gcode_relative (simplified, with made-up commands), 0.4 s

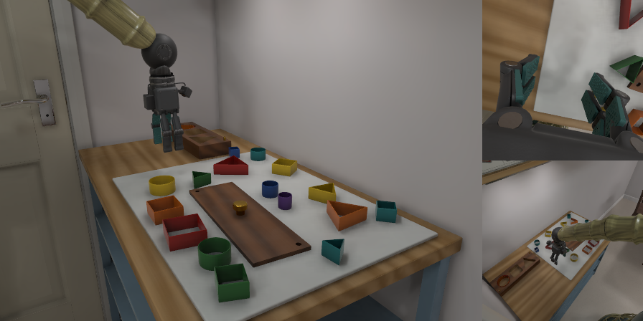R 671 -372 95, 1 0 -100, -53 -85 -1, 76. Base. Camera -43 -1012 358, 82 48 -32, 50 -87 -2

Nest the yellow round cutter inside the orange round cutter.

G91 G1 X-74.9 Y-46.8 Z-3.9 A-0.1 B-0.1 C-0.2 S76.1
